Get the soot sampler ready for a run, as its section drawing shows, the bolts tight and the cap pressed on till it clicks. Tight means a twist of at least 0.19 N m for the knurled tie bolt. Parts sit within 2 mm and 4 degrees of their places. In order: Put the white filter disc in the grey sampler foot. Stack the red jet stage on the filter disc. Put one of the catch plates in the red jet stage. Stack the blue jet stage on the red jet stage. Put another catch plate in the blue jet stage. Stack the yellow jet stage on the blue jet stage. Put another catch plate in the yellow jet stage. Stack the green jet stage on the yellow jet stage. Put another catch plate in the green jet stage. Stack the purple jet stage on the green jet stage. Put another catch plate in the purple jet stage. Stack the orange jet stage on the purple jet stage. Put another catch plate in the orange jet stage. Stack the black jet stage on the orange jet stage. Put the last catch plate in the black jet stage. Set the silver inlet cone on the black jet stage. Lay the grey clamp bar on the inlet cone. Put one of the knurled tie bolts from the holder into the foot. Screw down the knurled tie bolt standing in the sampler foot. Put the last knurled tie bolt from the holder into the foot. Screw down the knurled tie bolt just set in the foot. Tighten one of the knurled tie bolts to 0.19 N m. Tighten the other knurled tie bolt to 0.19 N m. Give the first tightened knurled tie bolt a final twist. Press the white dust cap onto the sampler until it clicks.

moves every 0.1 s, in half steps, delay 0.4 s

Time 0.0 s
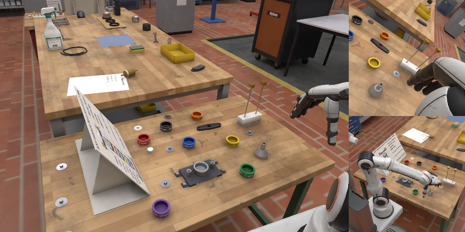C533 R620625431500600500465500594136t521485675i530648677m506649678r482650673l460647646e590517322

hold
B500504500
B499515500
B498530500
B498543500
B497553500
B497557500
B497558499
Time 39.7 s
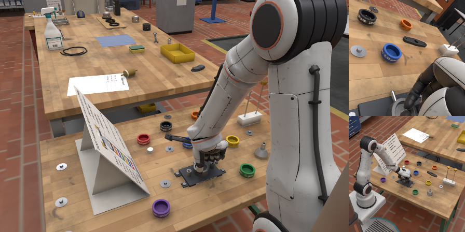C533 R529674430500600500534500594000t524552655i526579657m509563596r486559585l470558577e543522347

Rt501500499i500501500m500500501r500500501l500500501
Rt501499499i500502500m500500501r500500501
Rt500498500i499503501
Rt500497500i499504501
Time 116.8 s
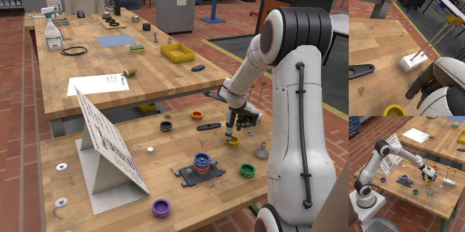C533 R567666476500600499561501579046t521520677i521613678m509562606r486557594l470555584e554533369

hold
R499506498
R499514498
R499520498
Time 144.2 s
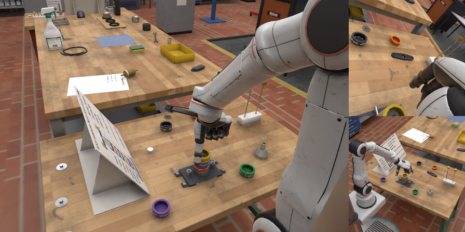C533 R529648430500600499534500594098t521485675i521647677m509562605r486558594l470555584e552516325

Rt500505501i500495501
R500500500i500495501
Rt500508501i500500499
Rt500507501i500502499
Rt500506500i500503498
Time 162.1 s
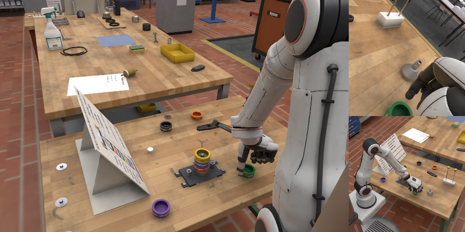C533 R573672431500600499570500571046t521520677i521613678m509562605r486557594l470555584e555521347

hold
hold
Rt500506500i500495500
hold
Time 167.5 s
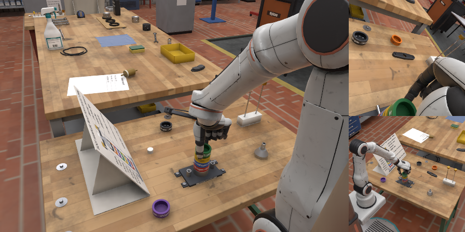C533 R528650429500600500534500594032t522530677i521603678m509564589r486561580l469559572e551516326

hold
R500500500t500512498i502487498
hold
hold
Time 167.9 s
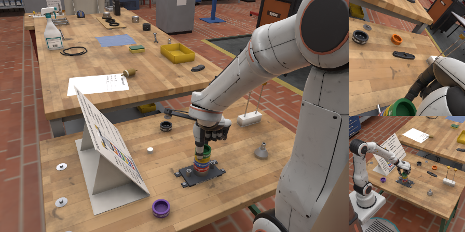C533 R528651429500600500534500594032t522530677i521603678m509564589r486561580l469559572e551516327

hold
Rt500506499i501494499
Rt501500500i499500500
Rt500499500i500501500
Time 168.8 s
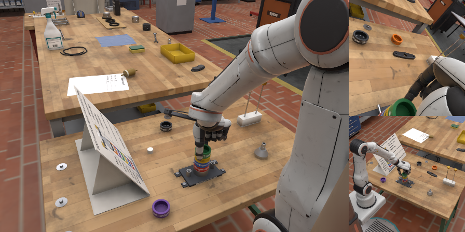C533 R528651429500600500534500594035t522528677i521605678m509564589r486561580l469559572e551517327

Rm500497511r500498508l501497508
Rm500500509r500499505l500499505
Rm500501506r500500504l500500505
Rt499500500m500501504r500500503l500500502
Rr500500503l501500502
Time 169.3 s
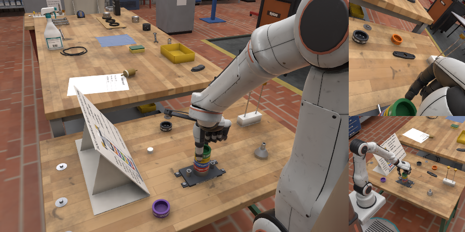C533 R528651429500600500534500594042t522522677i521610678m509562597r486557584l469557576e551517327

Rr500500503l501500502
Rm500500501r500500503
R502494499r500500503l500499502
R500486500
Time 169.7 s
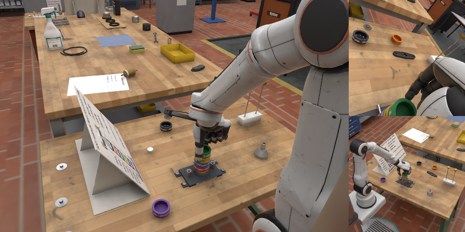C533 R528651429500600500534500594043t522522677i521611678m509562604r486557590l469557581e551517327

R500474500
R500462500
R502460499
R502468499
R502482499
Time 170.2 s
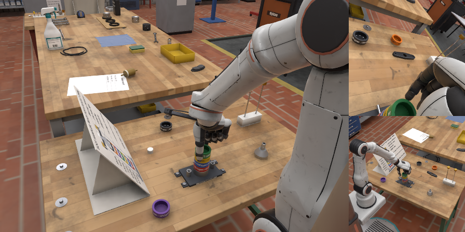C533 R528650429500600500534500594043t521522677i521611678m509562605r486557594l469556584e551516326

R500492500
hold
hold
hold
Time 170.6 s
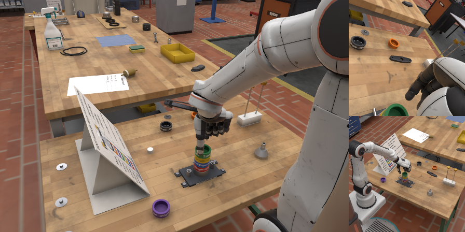C533 R528642429500600500534500594043t521522677i521611678m509562605r486557594l469555584e554516321

Rt500499500i500502500
Rt500491502i500511502
Rt500479502i500520502
Rt500471500i500530499
Rt501476498i501526496
Rt501483496
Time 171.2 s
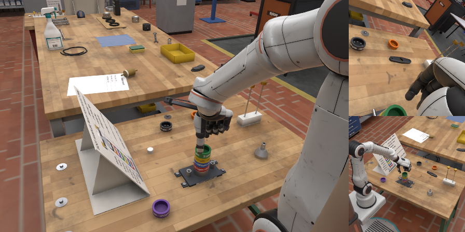C533 R528641429500600500534500594043t521522677i521611678m509562605r486557594l469555584e554516320

hold
hold
Rt499498500
hold
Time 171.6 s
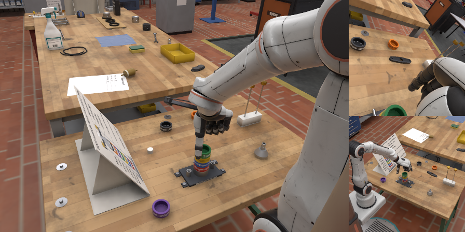C533 R528641429500600500534500594089t521492678i521643678m509562605r486557594l469555584e554516320

R501498502t499510501i499498500
R499498510500498500500t500516502i499492500
R494500522t500517502i500491500
R486500537500498500500t500514501i500493499
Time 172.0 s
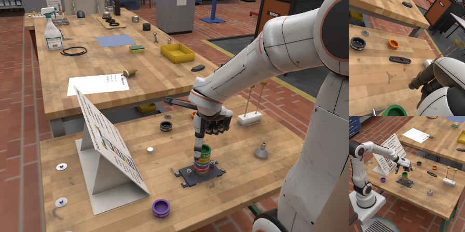C533 R528641429500600500534500594096t522485675i522643678m509562605r486557594l469555584e554516320

R480498555500496500500t500512500i500492499
R475498571500494500500t500510500i500490500
R472500582500492500500t500510500i500489500
R471502584502490499500t500509500i500488500
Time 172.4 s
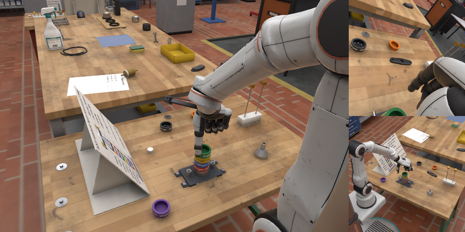C533 R527641432500600500533500594078t521499677i521634679m509562605r486557594l469555584e553516322

R471504584503488501500t500508498i500489498
R471508584504484503500t500508494i500489490
R471512584503482501500t500508488i501488482
R473514583503482501500t501509483i502489481l501500500
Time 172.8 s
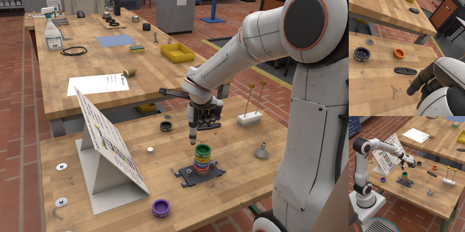C533 R522642446501600499529501596059t521512677i521623678m509562605r486557594l469555584e548518335

R473514583504482503500t500504491i502490488
R471514584504482503500t502505490i502490496
R471514584505480502500t502509494i502490500
R471514584505480502500t502512494i501489500
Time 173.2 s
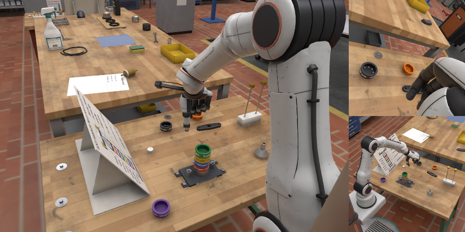C533 R515644465501600498518502598038t521524671i522606668m509562605r486557594l469555584e544524351

R471514584503480501500i501495500
R473514583503482501500t500506500i500496500
R472516586504482503500t500506500
R473520583504482503500t500498500i500498499
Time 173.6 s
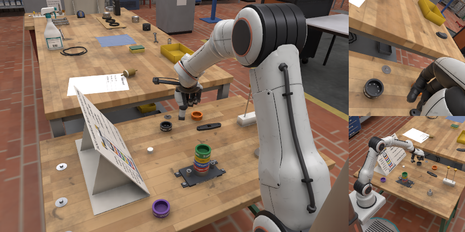C533 R509648483501600498504502600024t524532657i524593657m509562605r486557594l470556584e540533366

R475524582504482503500t500498500i500499500
R475530580505484502500t500503500
R476540577505486502500t500504499i500498499r500500499
R479554566504490503500t500502500i500500499r499500500
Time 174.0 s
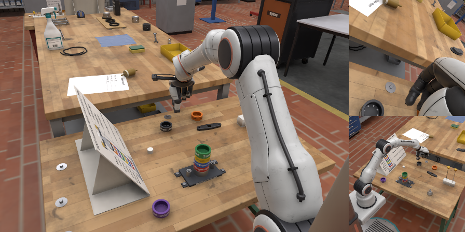C533 R502652501501600498490502599010t524543655i525587657m509562605r486557594l470556584e537546380

R485564552504492503500t500501500i500499500
R493564529t501504499i501497499m500500498r500500498l500500499
R497556511t501507498i501494498m500499495r500500496l500500496
R499536503t500502500i500501500m500500501r500500501l500500501
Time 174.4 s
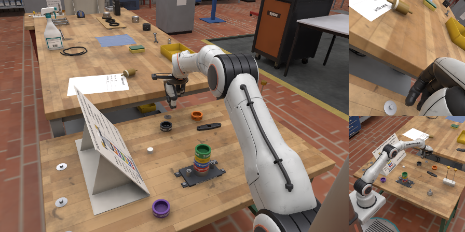C533 R497659518502600498477502597008t524545655i525586657m509562605r486557594l470556584e535566393

R500522500i499504502r500500502l500500502
Ri499505502
hold
hold
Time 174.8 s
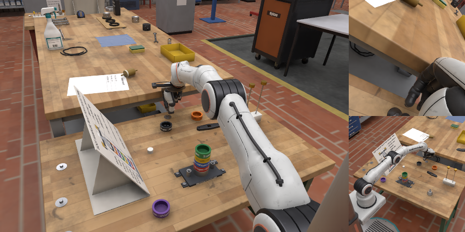C533 R495673526501600499474502596002t525548654i526582655m509562603r486557592l470556583e534583400

R499500498
R499504498i499502500
R501508497
R501510497
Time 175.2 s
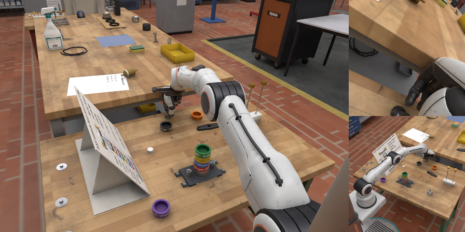C533 R495676526501600500474500597004t524548654i525586657m509562606r486557594l469556585e534585400

R501512497
R501512497i500499500
R501510497
R501506497
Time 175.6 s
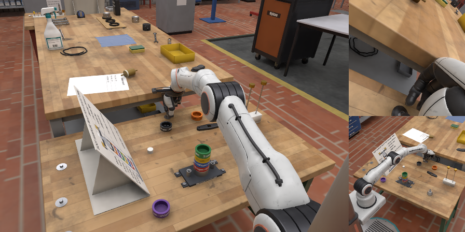C533 R495677526501600500474500597005t524548654i525587657m509562606r486557594l469556585e534585400

R501504497
R501504497
hold
R501500497
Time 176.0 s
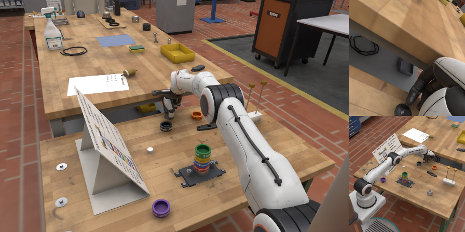C533 R495680526501600500474500597005t524548654i525587657m509562606r486557594l469556585e534587400

R501502497
hold
R502500499
hold
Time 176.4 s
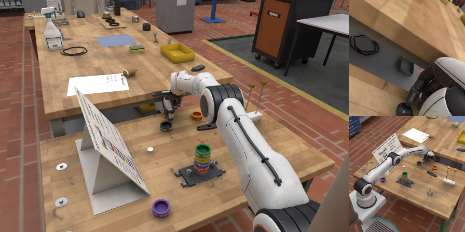C533 R495681526501600500474500597005t524548654i525587657m509562606r486557594l469556585e534587400

hold
hold
hold
Rt500504500i501495500
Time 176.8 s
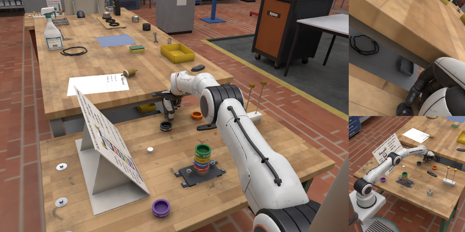C533 R495682526501600500474500597005t524548654i525586657m509562606r486557594l469556585e534588400

hold
Rt500504500
Rt500499500i500495500
Rt500498500
Ri500495500
Rt500502499i500500499m499500498r500500499l501500499
Rt500503499m500500496r500501496l501500497
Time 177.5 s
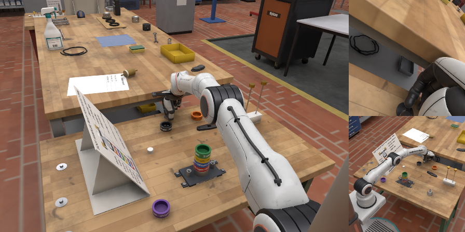C533 R495682526501600500474500597000t524551655i526582656m509562606r486557594l469556585e534588400

Rt500505499i500499499m500499495r500500496l501500496
Rm500500495r500500496
Rm500500496r500501496l500501497
R501496497m500501497
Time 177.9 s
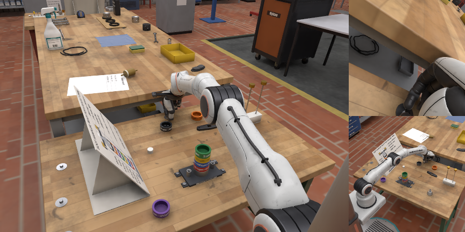C533 R495682526501600500474500597000t524549655i526578657m509562605r486557594l470556585e534588400

Rm500500498l500501498
Rr500501499
hold
hold
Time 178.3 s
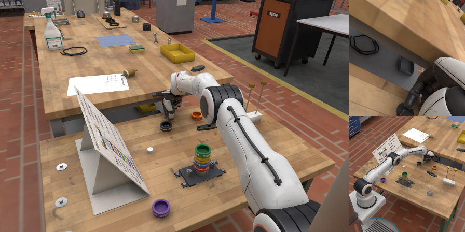C533 R495682526501600500474500597000t524551654i526579656m509562599r486557589l470556580e534588400

R499496498
R499492498
R501488497
R501484497
R501478497
R500474500
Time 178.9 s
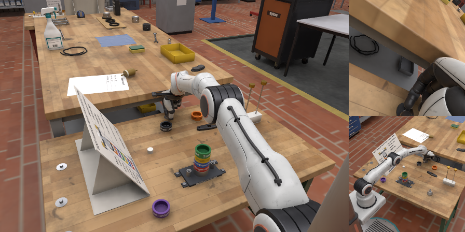C533 R495681526501600500474500597000t524552654i526579656m509562597r486559587l470557579e534587400

R502472499
R502476499
R501478497
R501482497
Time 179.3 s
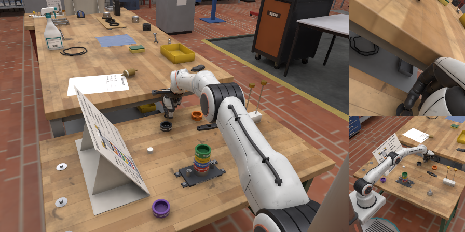C533 R495679525501600500474500597000t524552654i526579656m509562597r486559587l470557579e534585400

R501488497
hold
hold
R502494495
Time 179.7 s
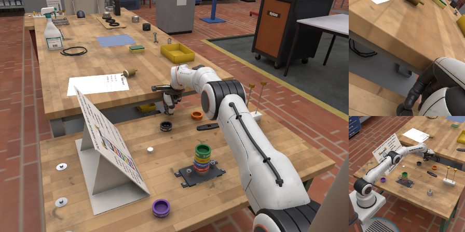C533 R495674526501600500474500597000t524552654i526579656m509562597r486559587l470557579e534583399

R505490488
R507480480501502502500
R510472472500504500500
R514462463500506500500
